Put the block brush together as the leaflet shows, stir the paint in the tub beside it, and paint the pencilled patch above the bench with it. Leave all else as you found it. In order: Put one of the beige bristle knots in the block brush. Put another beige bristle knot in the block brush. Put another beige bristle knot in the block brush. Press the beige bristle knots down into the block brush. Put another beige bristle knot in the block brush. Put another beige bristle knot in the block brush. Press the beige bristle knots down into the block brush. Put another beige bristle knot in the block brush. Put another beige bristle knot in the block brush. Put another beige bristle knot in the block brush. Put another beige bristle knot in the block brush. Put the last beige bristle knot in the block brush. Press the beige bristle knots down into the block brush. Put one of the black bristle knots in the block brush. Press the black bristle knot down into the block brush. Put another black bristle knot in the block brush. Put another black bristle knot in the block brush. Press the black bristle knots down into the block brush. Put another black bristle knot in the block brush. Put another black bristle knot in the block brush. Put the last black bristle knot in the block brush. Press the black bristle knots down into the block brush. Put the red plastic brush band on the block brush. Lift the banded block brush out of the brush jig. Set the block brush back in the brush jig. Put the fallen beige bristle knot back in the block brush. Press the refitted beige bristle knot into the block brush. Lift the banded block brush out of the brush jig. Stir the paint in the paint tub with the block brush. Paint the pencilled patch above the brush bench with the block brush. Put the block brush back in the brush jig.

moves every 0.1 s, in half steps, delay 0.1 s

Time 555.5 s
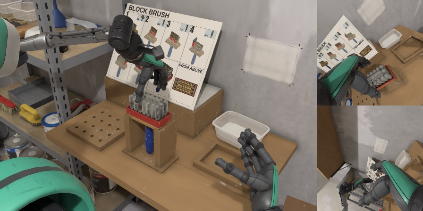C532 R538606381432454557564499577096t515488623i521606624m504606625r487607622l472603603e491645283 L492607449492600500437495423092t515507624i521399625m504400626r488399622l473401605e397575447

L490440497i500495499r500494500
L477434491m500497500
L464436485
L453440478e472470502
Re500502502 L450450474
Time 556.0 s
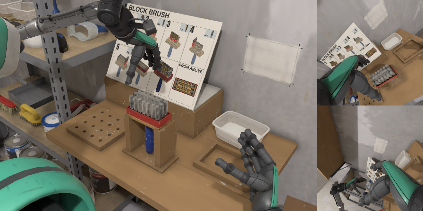C532 R538606381432454557564500577096t515488623i521606624m504606625r487607622l472603603e491645283 L486593446492600500437495423096t515512623i521395624m504394626r487393622l472398604e395570447

L449460477e466480504
L457482483
L479484493
L494500497
hold
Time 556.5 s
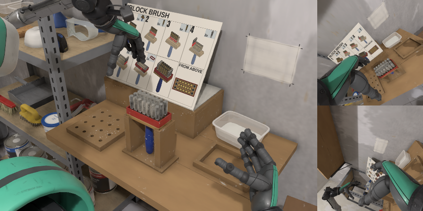C532 R538606381432454557564499577096t515488623i521606624m504606625r487607622l472603603e490645283 L477586442493600500437495423096t515512623i521395624m504394625r488393622l472398604e387566448

L500500500
hold
hold
hold
hold
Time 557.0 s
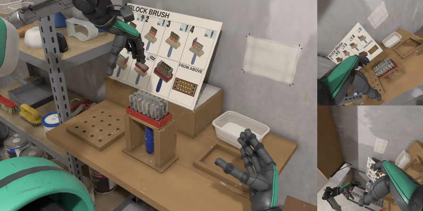C532 R538606381432454557564499577096t515488623i521606624m504606625r487607622l472603603e490645283 L477586442492600500437495423096t515512623i521395624m504394625r488393622l472398604e387566448

L500500500
hold
hold
L500500500
hold
